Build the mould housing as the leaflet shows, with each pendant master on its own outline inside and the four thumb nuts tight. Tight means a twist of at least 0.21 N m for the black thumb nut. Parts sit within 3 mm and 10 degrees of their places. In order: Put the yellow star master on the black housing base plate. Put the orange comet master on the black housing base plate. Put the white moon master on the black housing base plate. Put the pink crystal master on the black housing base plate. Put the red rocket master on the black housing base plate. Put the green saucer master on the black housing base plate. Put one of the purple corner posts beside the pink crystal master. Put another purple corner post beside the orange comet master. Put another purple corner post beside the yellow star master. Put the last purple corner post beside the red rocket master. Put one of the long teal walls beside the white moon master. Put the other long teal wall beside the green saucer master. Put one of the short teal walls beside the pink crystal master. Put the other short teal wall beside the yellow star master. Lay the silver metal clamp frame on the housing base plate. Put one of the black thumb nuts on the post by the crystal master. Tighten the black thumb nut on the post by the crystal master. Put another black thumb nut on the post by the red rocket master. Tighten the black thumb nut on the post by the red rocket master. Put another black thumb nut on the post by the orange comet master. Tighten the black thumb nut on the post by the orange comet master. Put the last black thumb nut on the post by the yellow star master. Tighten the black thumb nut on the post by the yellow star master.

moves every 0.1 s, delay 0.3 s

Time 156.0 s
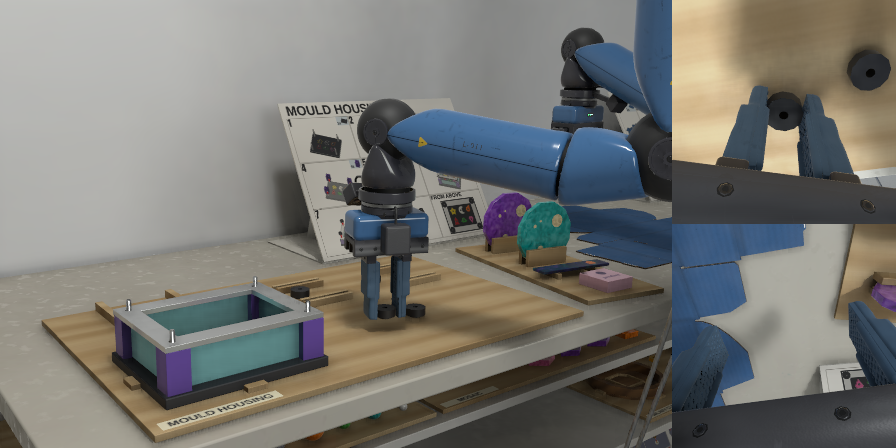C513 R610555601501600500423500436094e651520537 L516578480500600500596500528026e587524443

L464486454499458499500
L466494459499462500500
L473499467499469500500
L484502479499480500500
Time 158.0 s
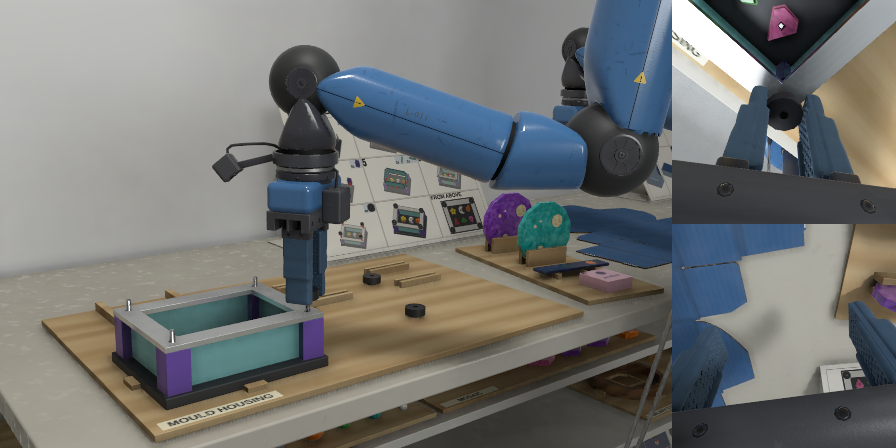C513 R610554601500600500423500436094e651520537 L493565451500600500534500594026e571523446

hold
hold
hold
hold
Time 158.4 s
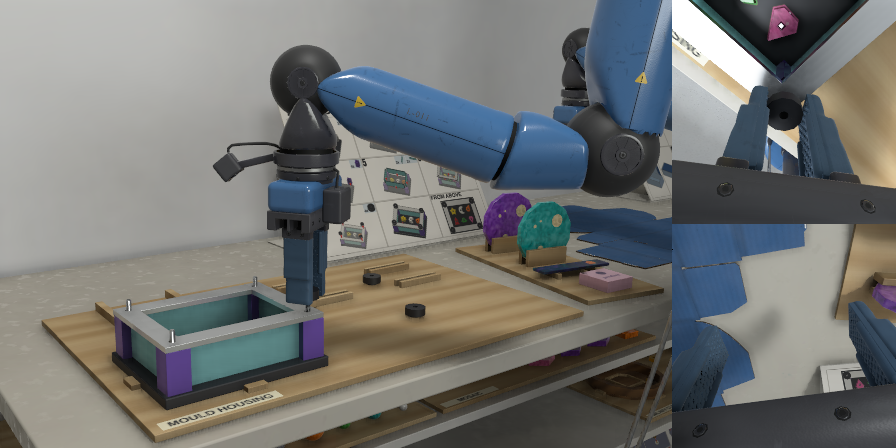C513 R610555601501600500423500436094e651520537 L493565451500600500534500594026e571523446

hold
L501500499
hold
hold
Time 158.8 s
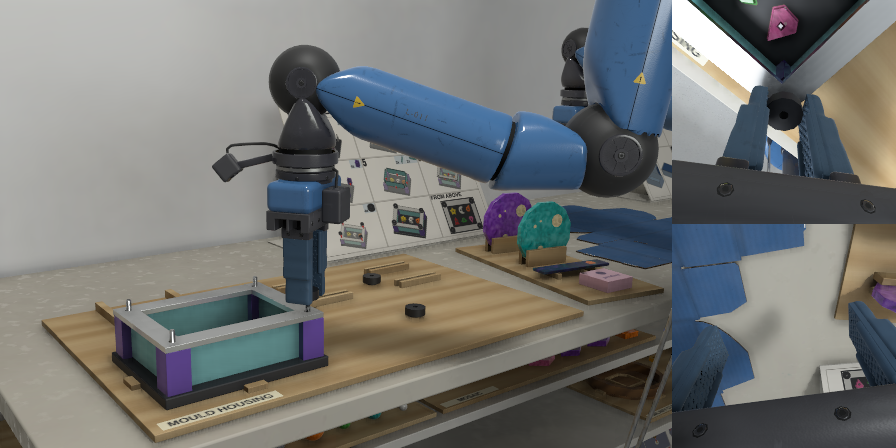C513 R610554601501600500423500436094e651520537 L493565451500600500534500594026e571523446

L500502499
L500504499
L500505500
L500504500
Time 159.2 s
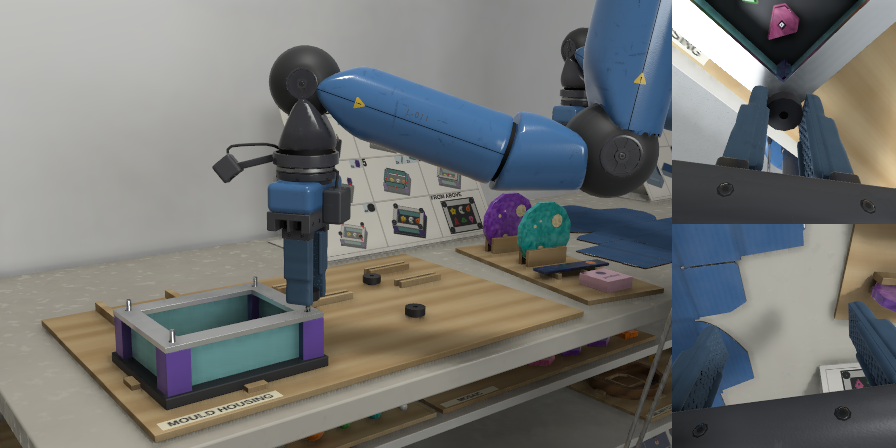C513 R610554601501600500423500436094e651520537 L493565451500600500534500594026e571523446

L500503500
hold
hold
L500501500500524500500
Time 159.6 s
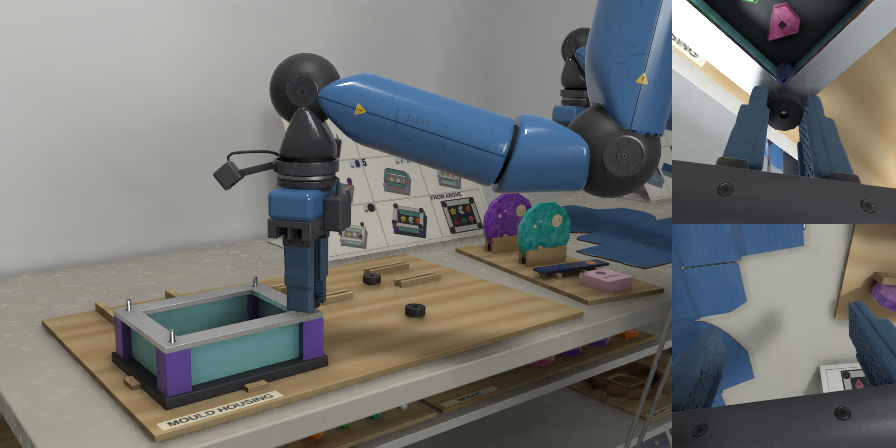C513 R610554601501600500423500436094e651520537 L493567451500600500534500594026e571523446

L500501500500549500500
L500501500500558500500
L501501501500558500500
L501501500500558500500
L501501500501558500500
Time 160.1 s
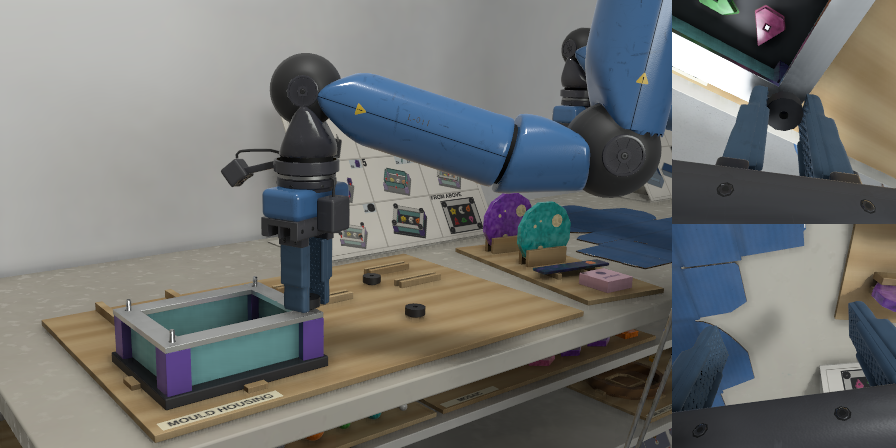C513 R610554601501600500423500436094e651520537 L493567451500600500565500576026e571523446

L501501500500558500500
L501501500500559500500
L501501500500559500500
L501501499500558500500
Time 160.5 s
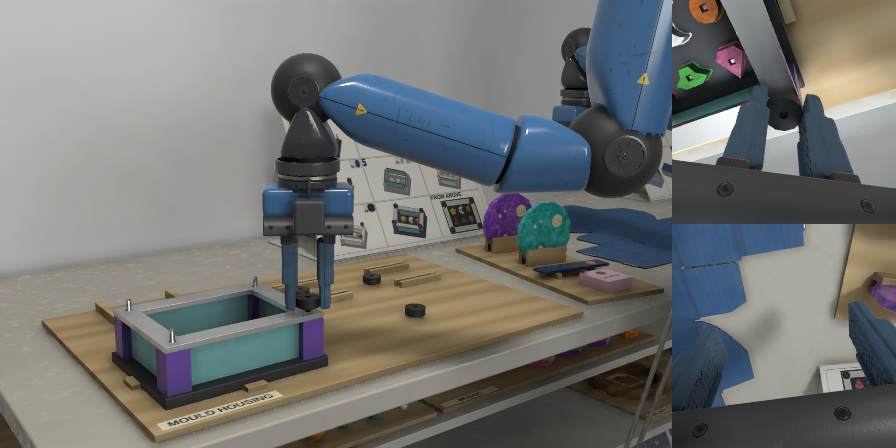C513 R610554601501600500423500436094e651520537 L494567450500600500600500498026e572523446

L501501499500558500500
L501501499500558500500
L501501499500559500500
L501501499500558500500
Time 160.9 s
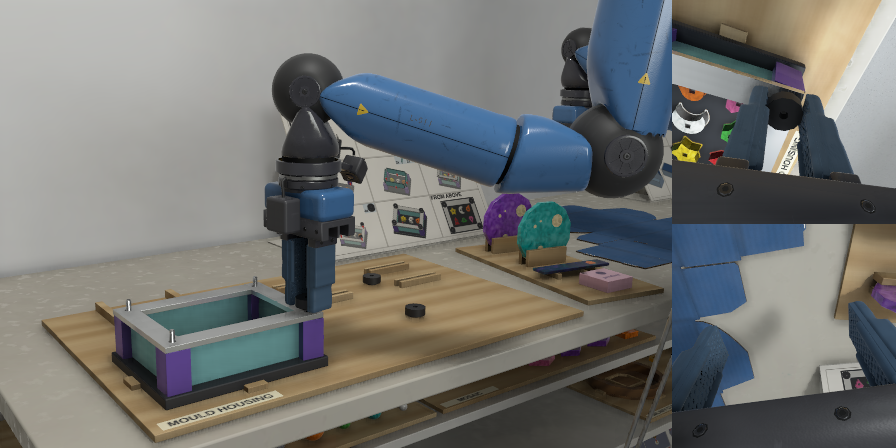C513 R610554601501600500423500436094e651520537 L494567450500600500562500422026e572523446

L500501499500558500500
L500501499500558500500
L500501499500558500500
L500501499500558500500
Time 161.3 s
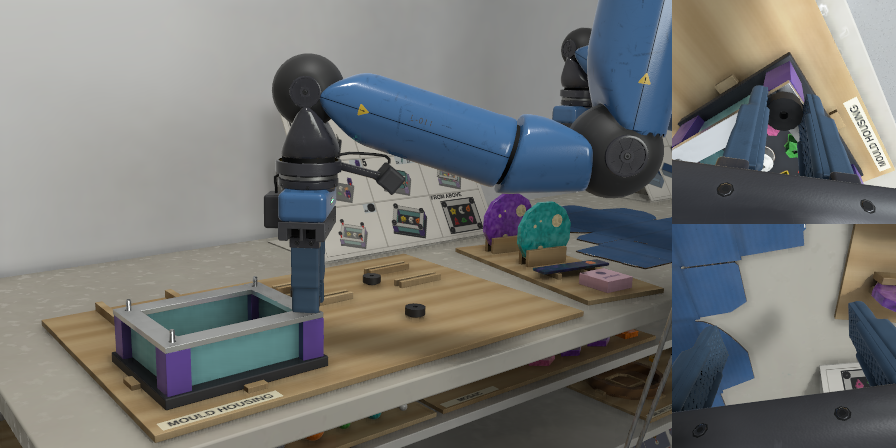C513 R610554601501600500423500436094e651520537 L493567450500600501479500402026e572523446

L500501499500558500500
L500501499500558500500
L499501499500557500500
L499501499500558500500
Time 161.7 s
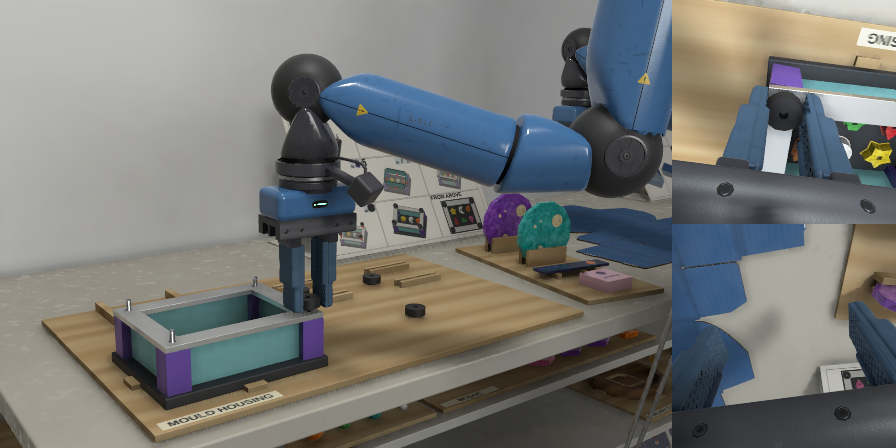C513 R610555601501600500423500436094e651520537 L493567450500600501411500455026e572523446

L499502499500558501500
L499502500500558501500
L499502500500558500500
L499502500500554500515
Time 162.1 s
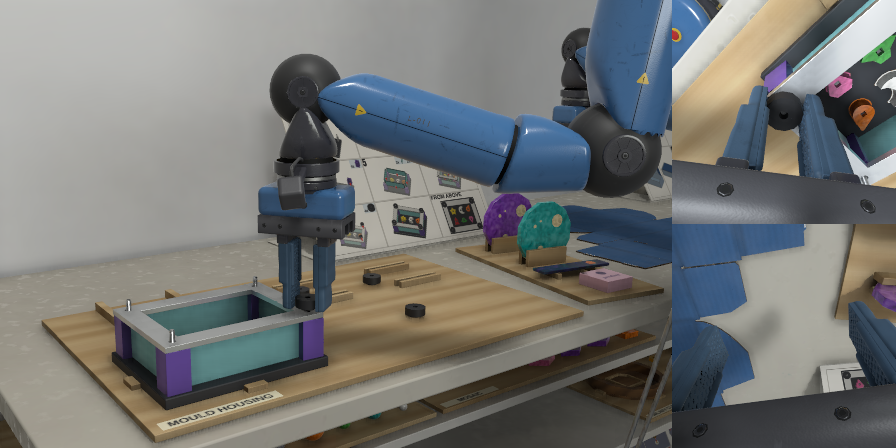C513 R610555601501600500423500436094e651520537 L493568450501600500408500540026e571523446

L499501500500533500510
L499501500500511500500
hold
L500501499
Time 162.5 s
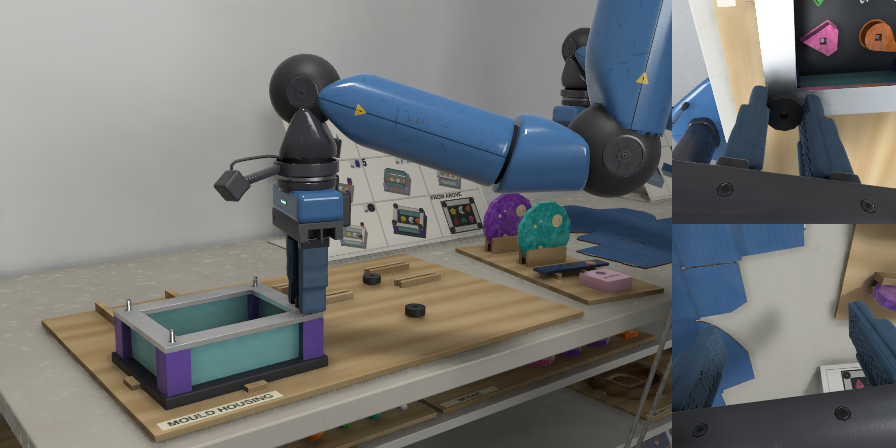C513 R610554601501600500423500436094e651520537 L493568451500600500471500596026e571523446

hold
L501499500500496500500
L500499500500475500500
L500500500500454500500
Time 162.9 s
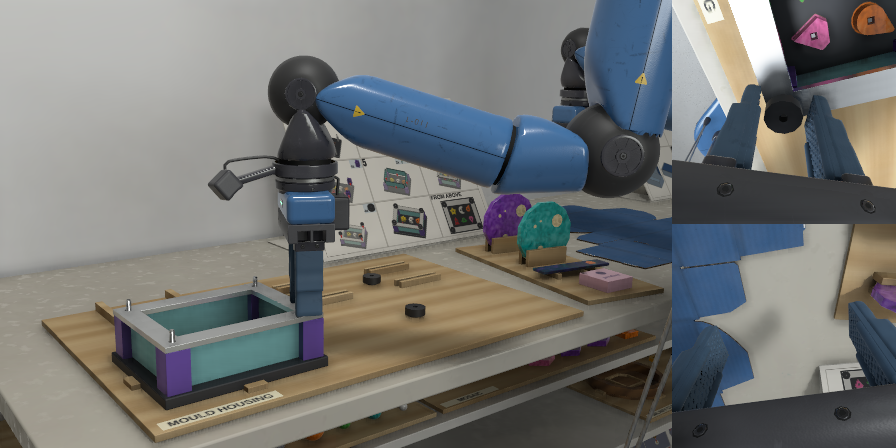C513 R610554601501600500423500436094e651520537 L493568450501600500481500598036e571523446

L500500500500444500500
L501499500500442500500
L501499500500442500500
L501499500500442500500
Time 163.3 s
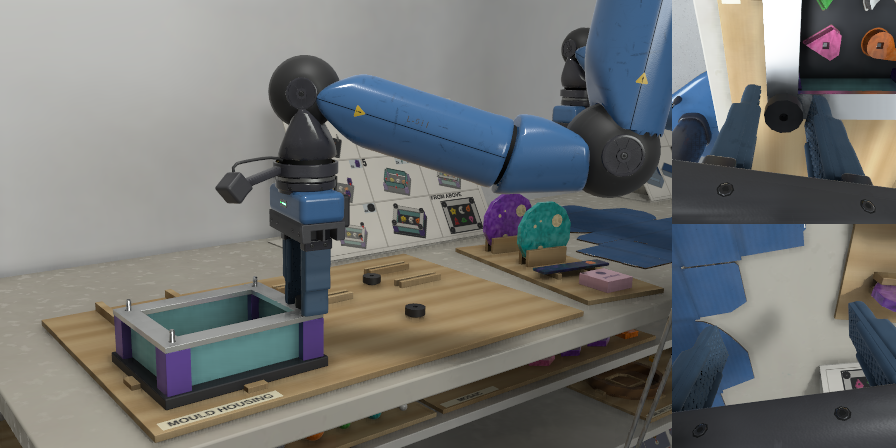C513 R610554601501600500423500436094e651520537 L493568450500600500447500585036e571523446

L500499500500442500500
L500499500500442500500
L500499500500442500500
L501499500500442500500
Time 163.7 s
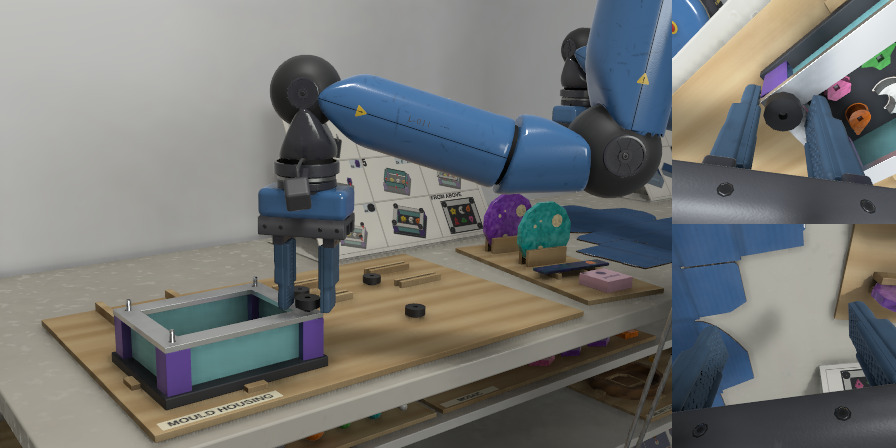C513 R610554601501600500423500436094e651520537 L493568450500600500401500513036e572523446

L501500500500442500500
L500500500500442500500
L500500500500442499500
L500500500500442500500
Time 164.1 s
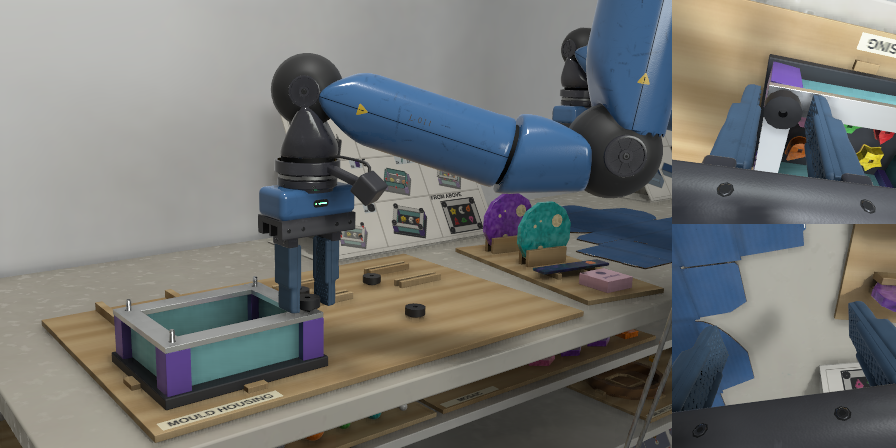C513 R610554601501600500423500436094e651520537 L493567450500600500428500431036e572523446

L500500500500442500500
L500500500500442500500
L500499500500442500500
L500499500500442500500
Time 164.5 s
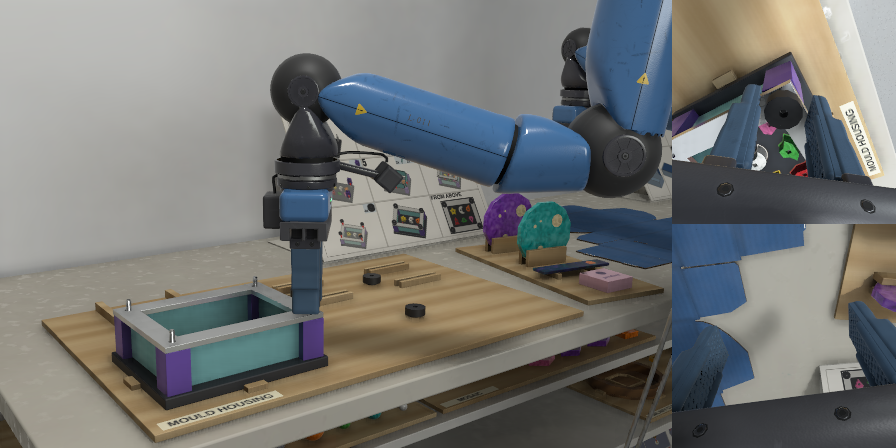C513 R610554601501600500423500436094e651520537 L493567450500600500508500400036e572523446

L500499500500442500500
L500500500500442501500
L500500500500443501500
L501500500500443500500
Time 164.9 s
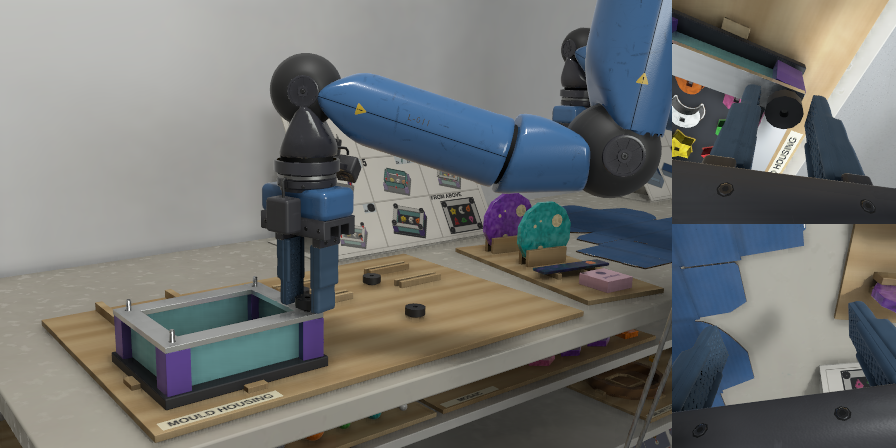C513 R610554601501600500423500436094e651520537 L493567450500600500582500443036e571523446

L501500500500442500500
L500500500500441500500
L500500500500442500500
L500500500500446500464
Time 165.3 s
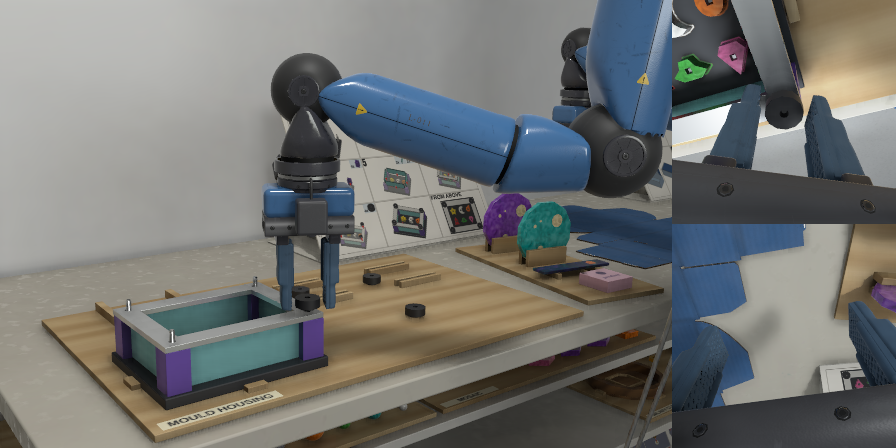C513 R610554601501600500423500436094e651520537 L494567450500600500596500527036e572523446

L500500500500466500500
hold
hold
hold
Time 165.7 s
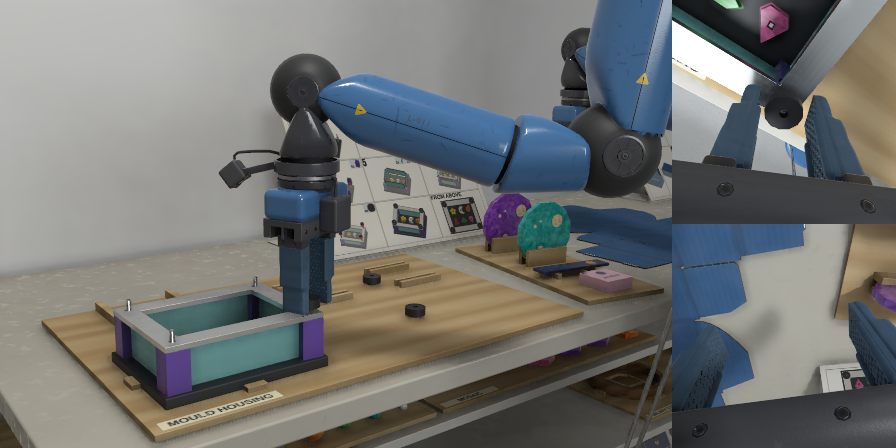C513 R610554601501600500423500436094e651520537 L493568451500600500542500591036e572523446

hold
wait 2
L500499500500524501500
L500500500500549501500
L500500500500558500500
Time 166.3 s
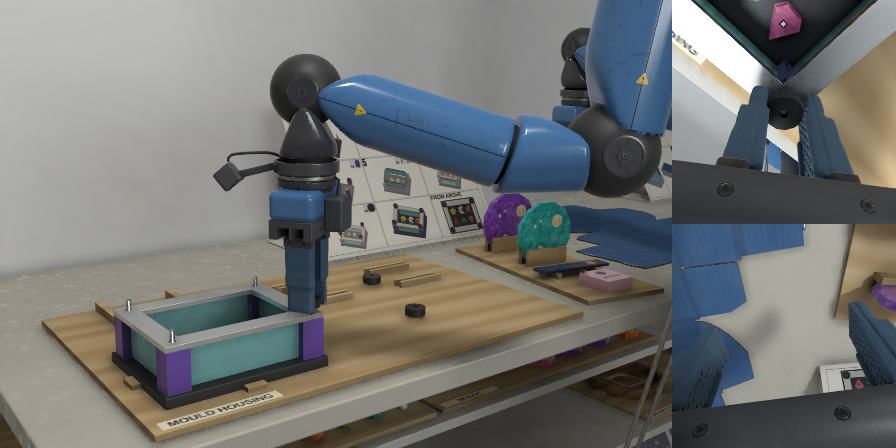C513 R610554601501600500423500436094e651520537 L493568451500600500532500595026e572523446

L500500500500558500500
L500500500500558500500
L500500500500558500500
L500500500500558500500
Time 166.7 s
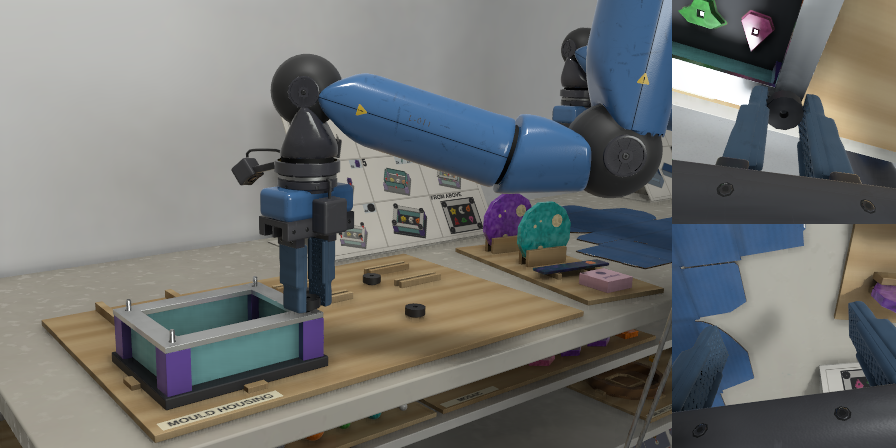C513 R610554601501600500423500436094e651520537 L493568451500600500579500561026e572523446

L500499500500558500500
L500499500500558500500
L501499500500558500500
L501499500500558500500
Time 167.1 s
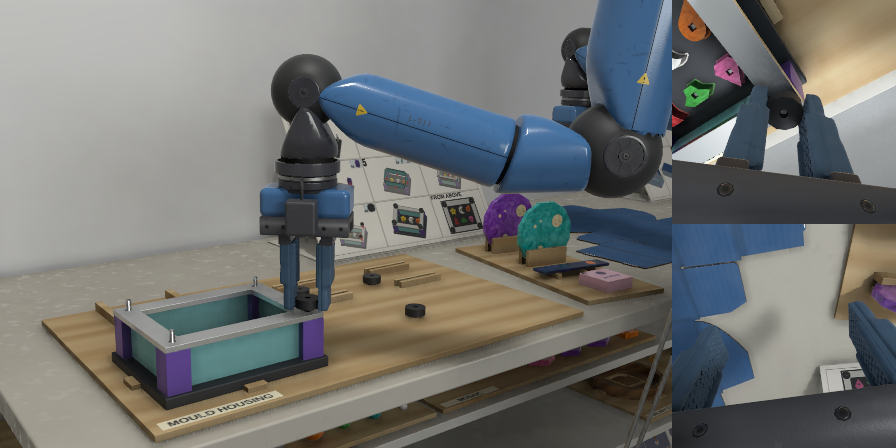C513 R610554601501600500423500436094e651520537 L494568450500600500597500477026e572523446

L501499500500558500500
L501500499500558500500
L500500499500558500500
L500500499500558500500
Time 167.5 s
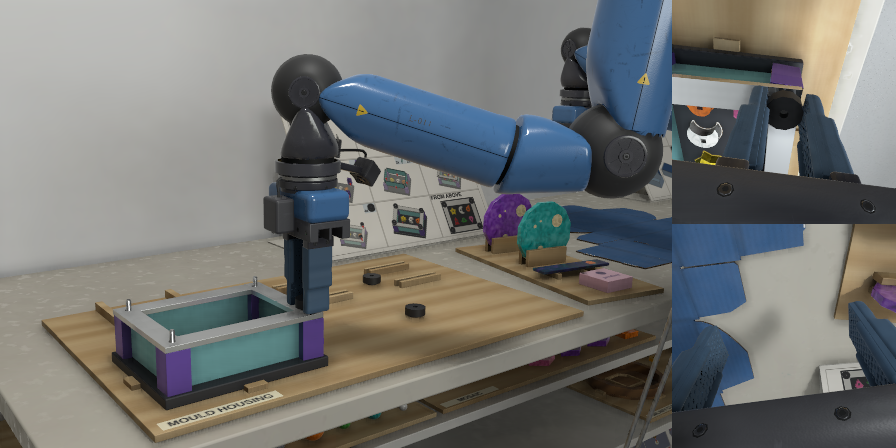C513 R610554601501600500423500436094e651520537 L493568450500600500544500410026e572523446

L500500499500558500500
L500500499500558500500
L500500499500558500500
L500500499500558500500
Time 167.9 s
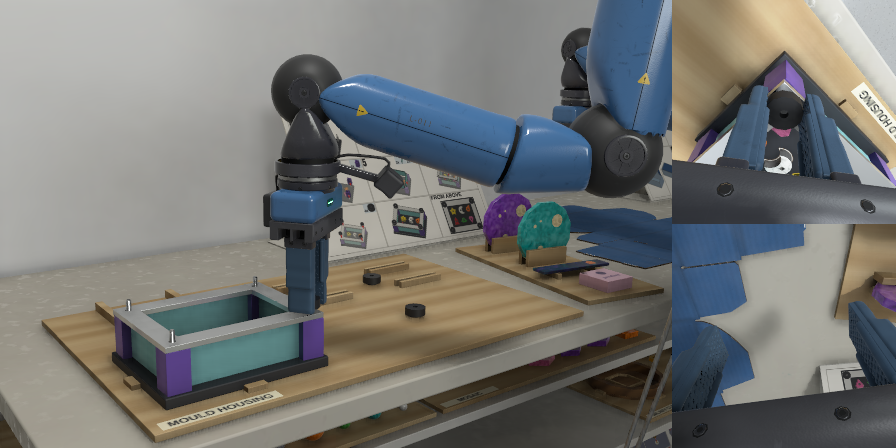C513 R610555602501600500423500436094e651520537 L493568450500600501458500409026e572523446

L500500499500558500500
L499500500500559500500
L499500500500558500500
L499500500500558501500
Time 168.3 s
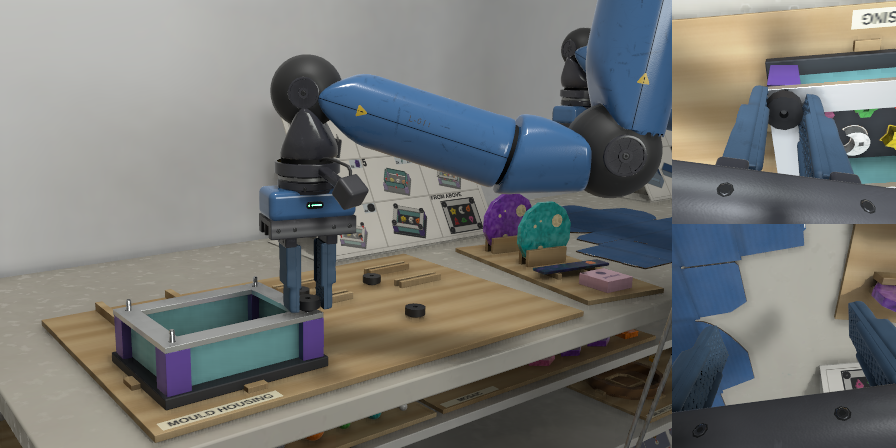C513 R610555601501600500423500436094e651520537 L493568450500600500403501474026e572523446

L499500500500558501500
L499500500500558500500
L499500500500554500515
L499500500500534500510
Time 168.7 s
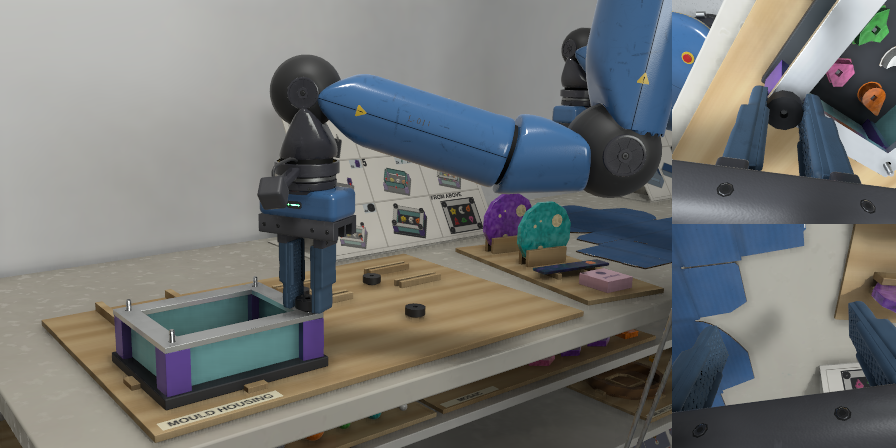C513 R610554601501600500423500436094e651520537 L493568450500600500419500559026e572523446

hold
hold
hold
L500499500500500500500
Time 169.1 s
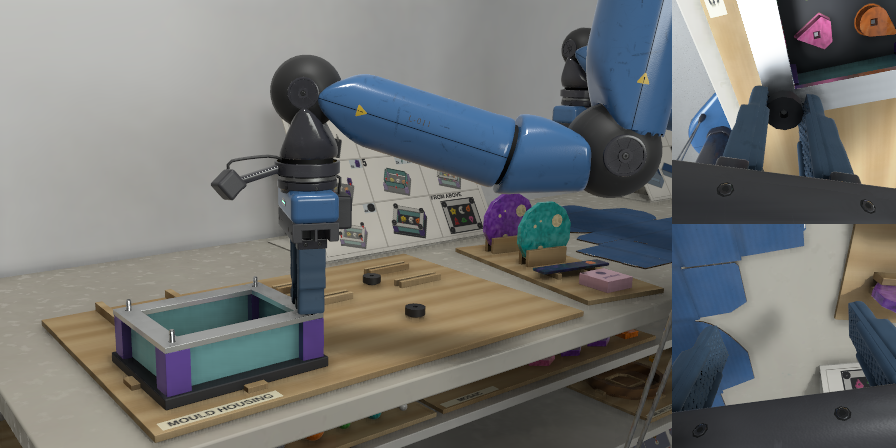C513 R610554601501600500423500436094e651520537 L493568450500600500479500598026e572523446

L500499500500496500500
L501499500500475500500
L501500500500454500500
L500500500500444500500
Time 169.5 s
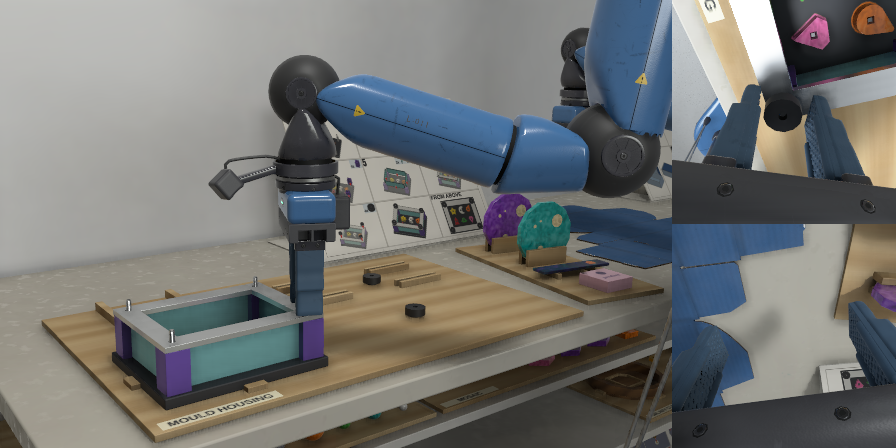C513 R610554601501600500423500436094e651520537 L493568450500600500481500598036e571523446

L500500500500442500500
L500500500500442500500
L501500500500442500500
L501499500500442500500
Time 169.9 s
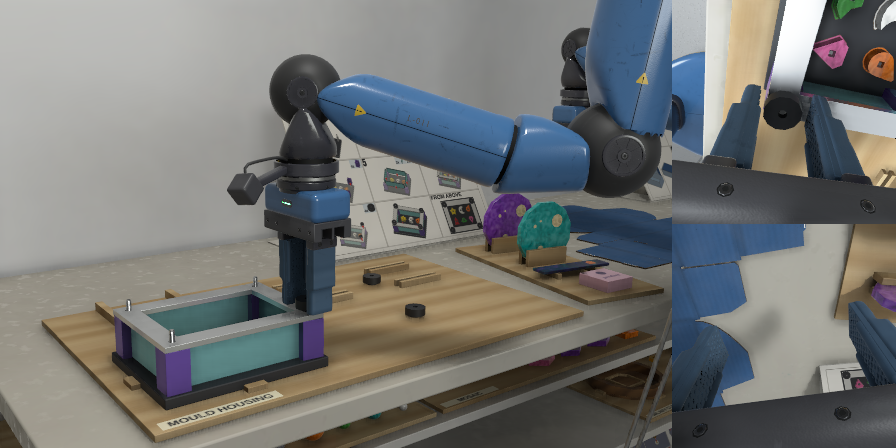C513 R610554601501600500423500436094e651520537 L493568450500600500429500571036e571523446

L500499500500442500500
L500500500500442500500
L500500499500442500500
L500500500500442500500
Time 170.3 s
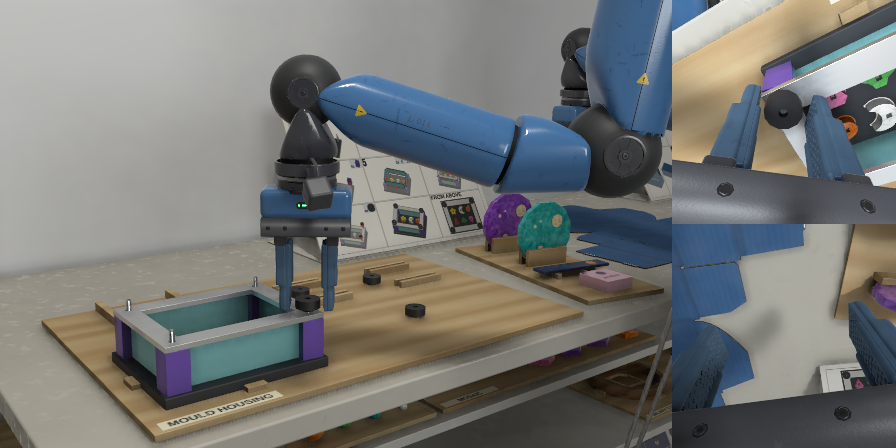C513 R610554601501600500423500436094e651520537 L493568450500600500400500490036e572523446

L500500500500442500500
L500500500500442500500
L500499500500442500500
L500499500500442500500
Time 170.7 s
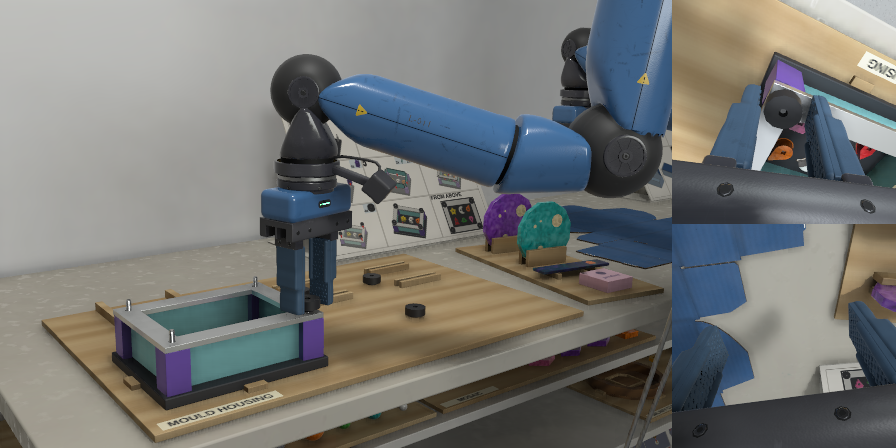C513 R610554601501600500423500436094e651520537 L493568450500600500445500417036e572523446

L500500500500442500500
L500500500500442500500
L500500500500442500500
L501499500500442500500
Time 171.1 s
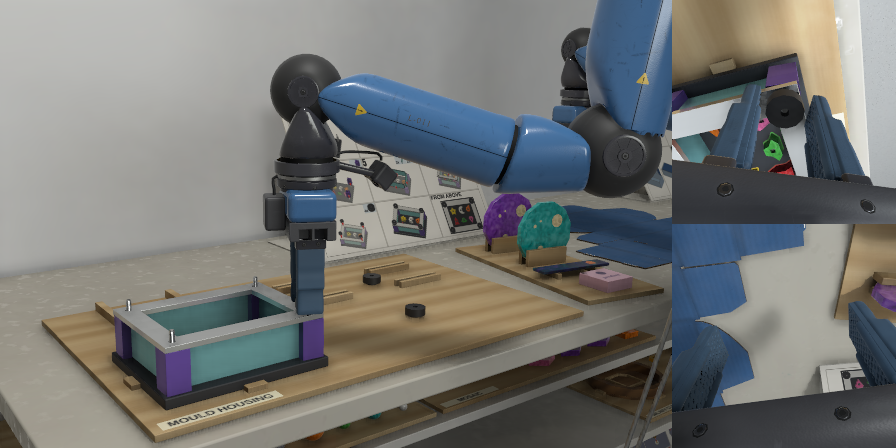C513 R610554601501600500423500436094e651520537 L493568450500600500530500404036e572523446

L501499499500442500500
L500500500500442500500
L500500500500442501500
L500500500500442501500
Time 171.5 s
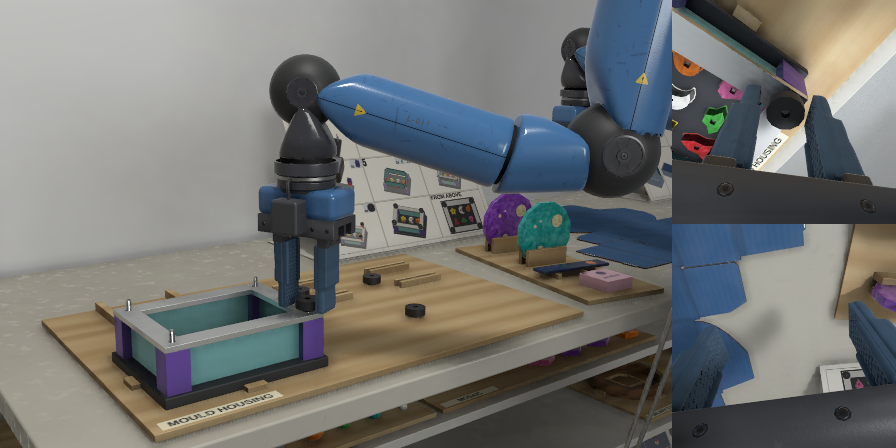C513 R610554601501600500423500436094e651520537 L493568450500600500593500462036e571523446

L500500500500442500500
L500500500500442500500
L500499500500446500464
L500500500500467500500
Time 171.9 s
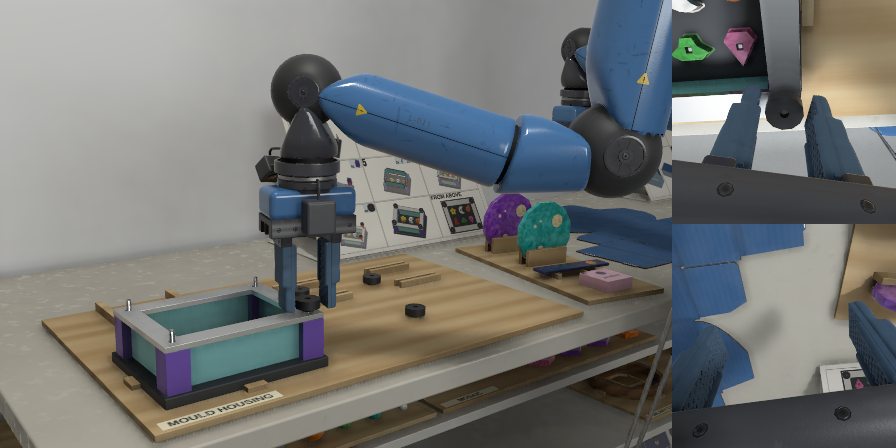C513 R610554601501600500423500436094e651520537 L493568450500600500588500548036e572523446

L500500500500488500500
hold
hold
hold
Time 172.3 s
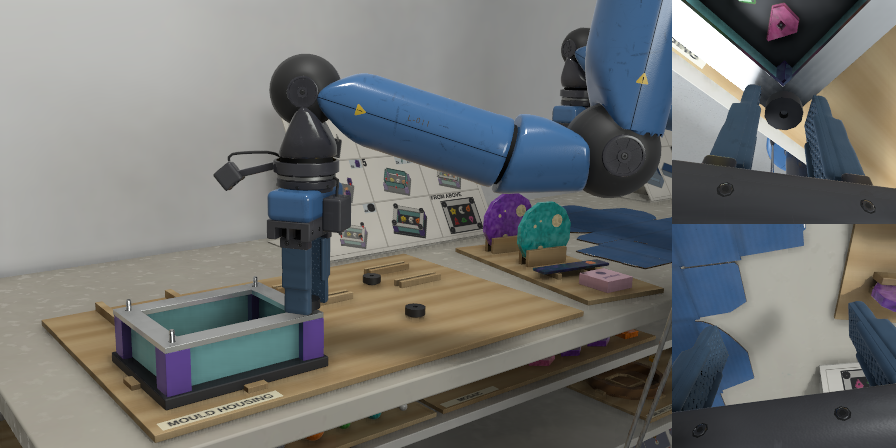C513 R610554601501600500423500436094e651520537 L493568451500600500534500594036e571523446

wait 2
L500500500500525500500
L500500501500550500500
L500500501500557500500
L500500501500558500500
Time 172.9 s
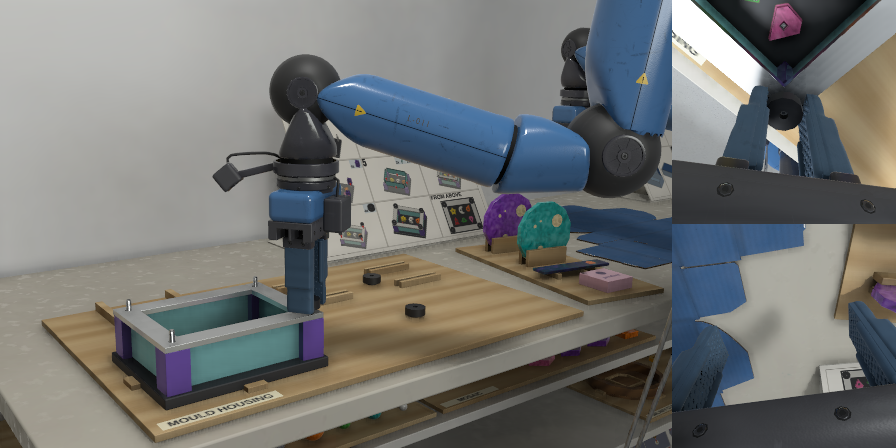C513 R610554601501600500423500436094e651520537 L493568451500600500532500595026e571523446

L501500500500559500500
L501500500501558500500
L501500500500557500500
L501500500500558500500
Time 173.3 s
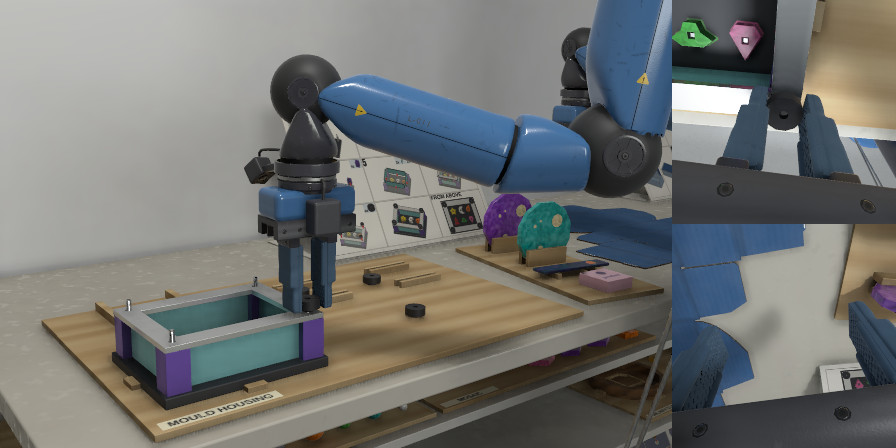C513 R610554601501600500423500436094e651520537 L493568451500600499591500542026e572523446

L501500500500558500500
L501500500500558500500
L501500500500559500500
L501500500500559500500
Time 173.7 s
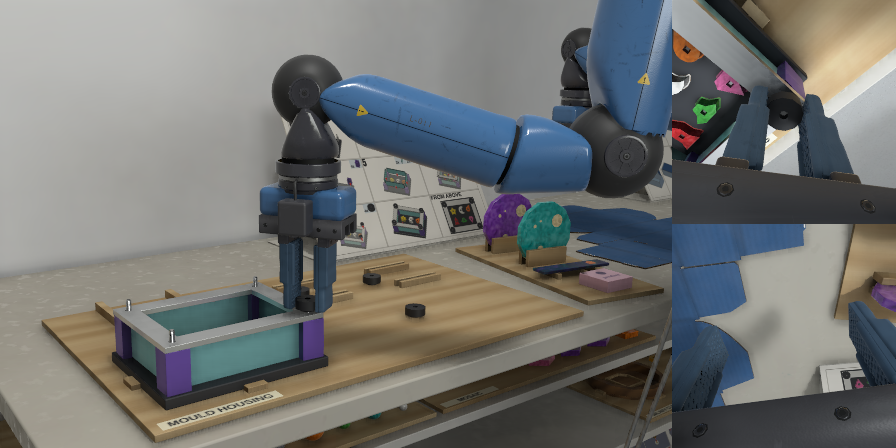C513 R610554601501600500423500436094e651520537 L494568450500600500590500457026e572523446

L501500499500558500500
L500500499500558500500
L500500499500558500500
L500500499500558500500
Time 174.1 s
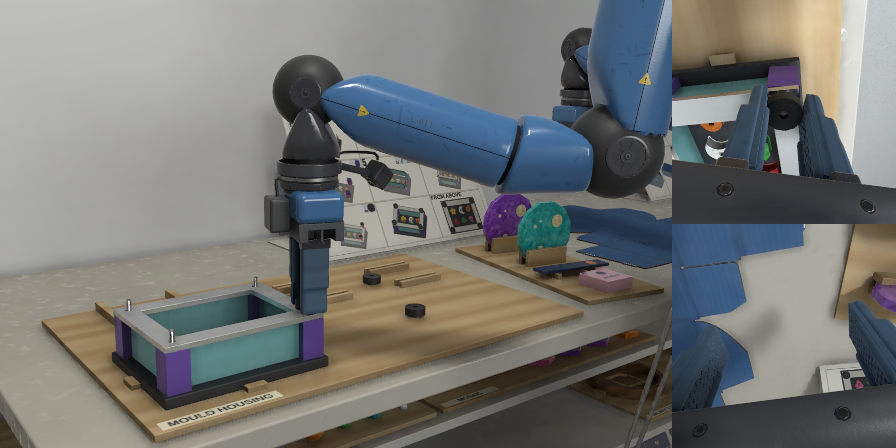C513 R610554601501600500423500436094e651520537 L494568450499600500523500403026e572523446

L500500499500558500500
L500500499500558500500
L499500500500558500500
L499500499500558500500
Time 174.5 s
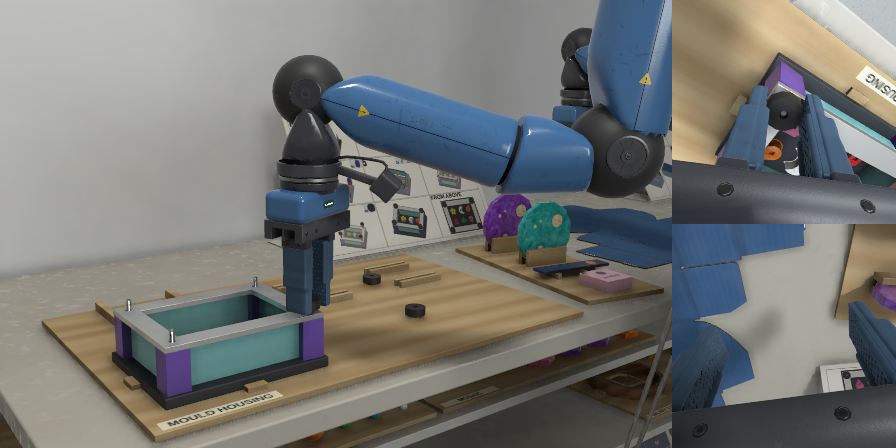C513 R610555601501600500423500436094e651520537 L493568450500600500439500421026e572523446

L499500499500558500500
L499500500499558500500
L499500500499558500500
L499500500500558500500
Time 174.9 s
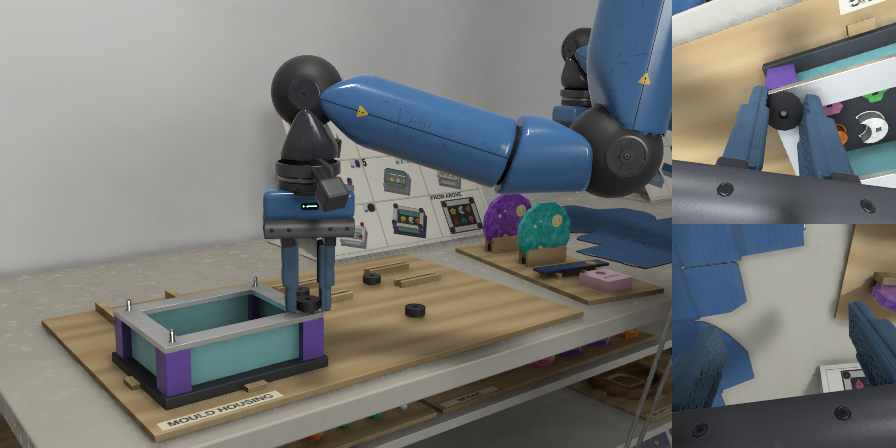C513 R610554601501600500423500436094e651520537 L493568450500600501400500497026e572523446

L499500500500559500500
L499500500500554500514
L499500500500533500510
L499500500500512500500
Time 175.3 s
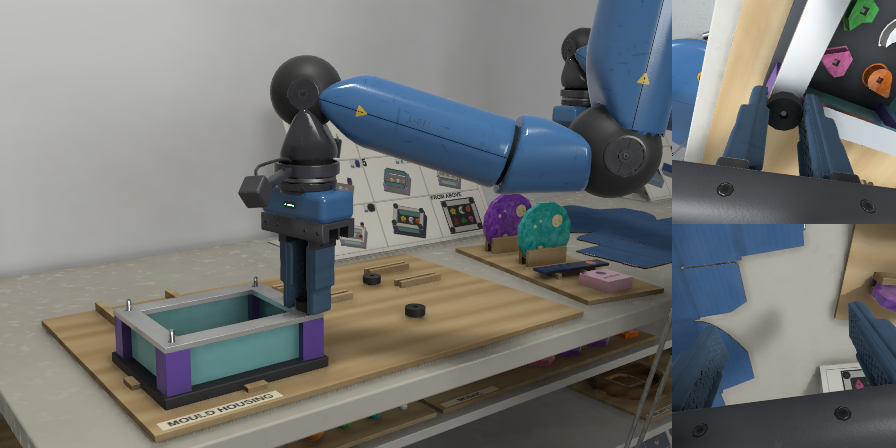C513 R610554601501600500423500436094e651520537 L493568450500600500434500575026e572523446

hold
L500500500500496500500
L501499500500475500500
L501499500500453500500
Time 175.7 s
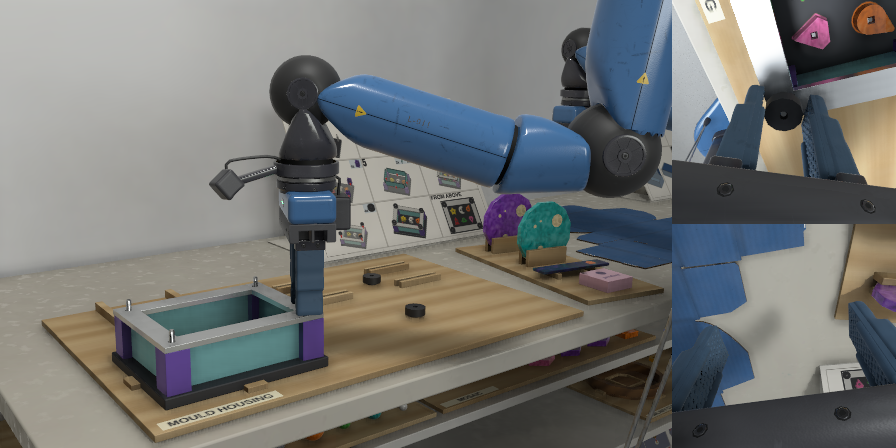C513 R610554601501600500423500436094e651520537 L493568450500600500481500598039e571523446

L501500500500444500500
L501500500500442500500
L501500500500442500500
L500499501500442500500
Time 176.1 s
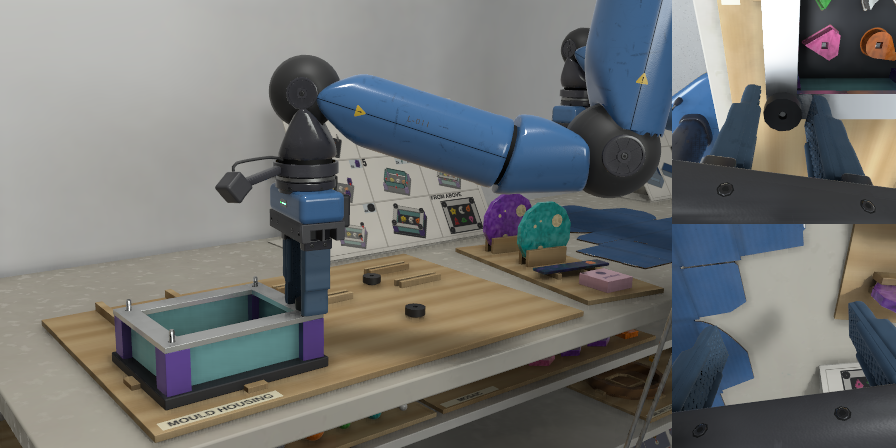C513 R610554601501600500423500436094e651520537 L493568450500600500447500585036e571523446

L500499501500442500500
L501500500500442500500
L501500499500442500500
L500500500500442500500
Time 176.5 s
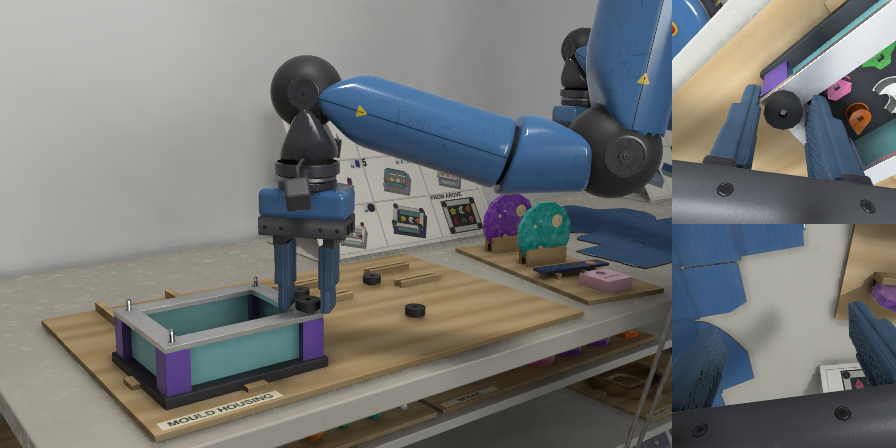C513 R610554601501600500423500436094e651520537 L493568450500600500401500513036e572523446

L500499500500442500500
L500499500500442500500
L500500500500442500500
L500500500500442500500
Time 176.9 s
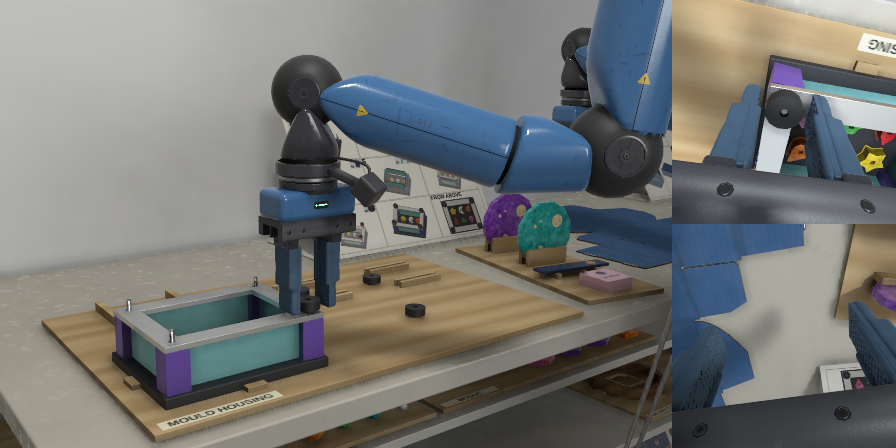C513 R610554601501600500423500436094e651520537 L493568450500600500427500432036e572523446

L500500500500442500500
L500500500501442500500
L500500500501442500500
L501499500500442500500
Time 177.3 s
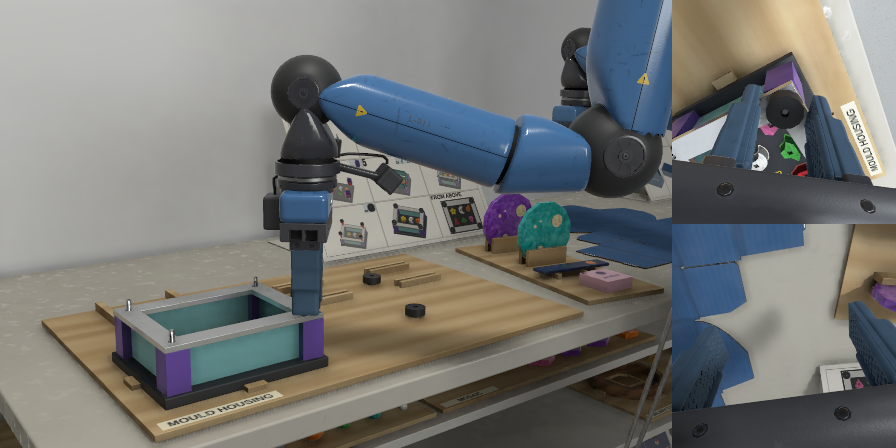C513 R610554601501600500423500436094e651520537 L493568450500600500507500400036e572523446

L501499500500442500500
L500500500500442500500
L500500500500442500500
L500500500500442500500
